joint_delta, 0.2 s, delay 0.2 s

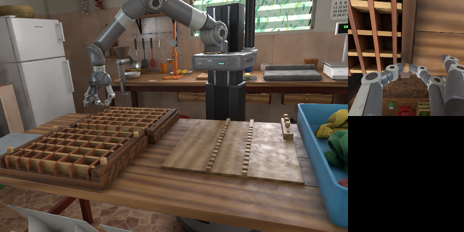R joints 19 59 -42 87 31 60 -18, 491 -450 92, 2 -1 -100, 27 -96 2, 11, tips 0 -18 175, 30 94 177, 0 17 178, -30 99 175. Torso joints 830. Base. Camera 1355 626 418, -78 -55 -30, -56 82 -6

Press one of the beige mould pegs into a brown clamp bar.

R510515512493511491497489t500521490i500500500m500465481r500500500 B500500500
